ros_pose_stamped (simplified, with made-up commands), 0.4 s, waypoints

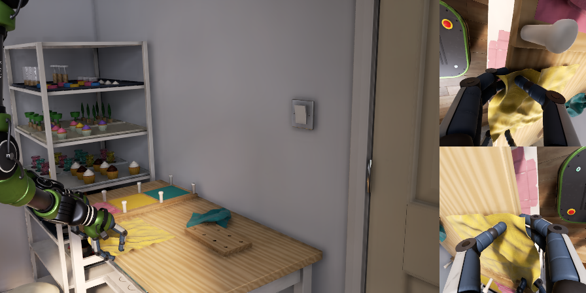R 351 -101 787, 40 5 -91, -91 13 -39, 20, tips 0 -19 144, 12 18 146, -12 19 146. L 350 91 789, 40 -5 -92, 91 9 39, 10, tips 0 12 143, 12 -15 147, -12 -16 147. Base. Camera -134 -1303 1383, 59 78 -21, 80 -60 -3
right_pose: {position: {x: 0.3508, y: -0.1010, z: 0.7866}, orientation: {x: -0.649, y: 0.732, z: -0.118, w: 0.169}}
right_gripper: {position: 0.0204}
right_thumb: {thumb_x: 0.0000, thumb_y: -0.0189, thumb_z: 0.1439}
right_index: {index_x: 0.0115, index_y: 0.0178, index_z: 0.1463}
right_middle: {middle_x: -0.0115, middle_y: 0.0193, middle_z: 0.1463}
left_pose: {position: {x: 0.3498, y: 0.0907, z: 0.7886}, orientation: {x: 0.665, y: 0.718, z: 0.121, w: 0.167}}
left_gripper: {position: 0.0101}
left_thumb: {thumb_x: 0.0000, thumb_y: 0.0117, thumb_z: 0.1427}
left_index: {index_x: 0.0115, index_y: -0.0153, index_z: 0.1466}
left_middle: {middle_x: -0.0115, middle_y: -0.0158, middle_z: 0.1466}
base: {forward: 0.0000, left: 0.0000, turn_left: 0.000}

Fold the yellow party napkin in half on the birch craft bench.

right_pose: {position: {x: 0.3507, y: -0.1011, z: 0.7828}, orientation: {x: -0.647, y: 0.728, z: -0.132, w: 0.184}}
right_gripper: {position: 0.0048}
right_thumb: {thumb_x: 0.0000, thumb_y: -0.0160, thumb_z: 0.1439}
right_index: {index_x: 0.0115, index_y: 0.0138, index_z: 0.1452}
right_middle: {middle_x: -0.0115, middle_y: 0.0143, middle_z: 0.1452}
left_pose: {position: {x: 0.3501, y: 0.0903, z: 0.7824}, orientation: {x: 0.660, y: 0.716, z: 0.133, w: 0.185}}
left_gripper: {position: 0.0227}
left_thumb: {thumb_x: 0.0000, thumb_y: 0.0202, thumb_z: 0.1455}
left_index: {index_x: 0.0115, index_y: -0.0189, index_z: 0.1466}
left_middle: {middle_x: -0.0115, middle_y: -0.0183, middle_z: 0.1466}
